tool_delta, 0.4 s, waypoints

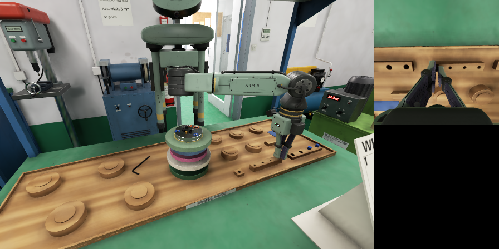R 322 368 491, 0 100 0, -94 0 -35, 4. Base. Camera 418, -1 45 89, 100 1 0

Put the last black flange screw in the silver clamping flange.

R495515459500500500497
